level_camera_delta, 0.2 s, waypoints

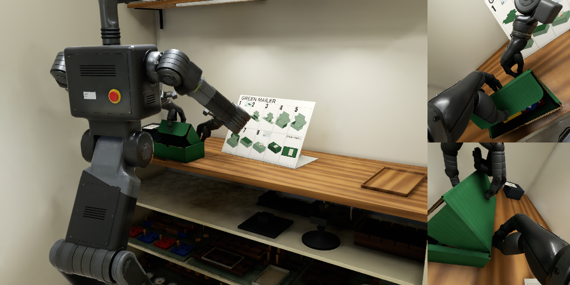R -83 493 1898, -33 94 -8, -58 -14 80, 0, tips 15 42 124, 23 48 125, 6 47 124, -10 43 56, -22 42 51. L -186 405 1872, 0 100 1, -65 1 -76, 55, tips 15 -11 124, 24 -81 126, 7 -81 126, -10 -40 65, -21 -39 60. Base. Camera 1367, -1 25 97, 100 3 0

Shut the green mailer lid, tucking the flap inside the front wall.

R500500500t502517493i499493497m499495497r500500500l500500500 L495512494511500490485t500496500m501500500r500500501l500500500 B500500500
